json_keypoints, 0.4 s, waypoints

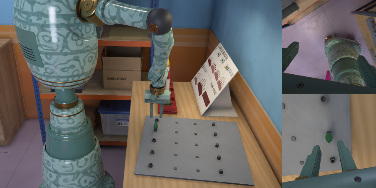R 175 -473 97, 0 0 -100, -67 75 0, 32. L 397 262 271, 1 0 -100, 0 -100 0, 110. Base. Camera -768 -1257 849, 65 60 -47, 69 -72 1
{"right": {"points": [174.9, -473.5, 217.4, 191.9, -492.8, 97.3, 157.5, -454.1, 97.4]}, "left": {"points": [396.7, 261.9, 391.2, 397.5, 196.8, 271.2, 397.4, 326.8, 271.1]}, "base": [0.0, 0.0, 0.000]}

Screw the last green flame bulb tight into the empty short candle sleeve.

{"right": {"points": [175.9, -474.1, 161.4, 192.5, -493.7, 41.3, 158.0, -455.1, 41.4]}, "left": {"points": [397.1, 262.0, 391.0, 397.9, 197.0, 271.0, 397.8, 327.0, 271.0]}}
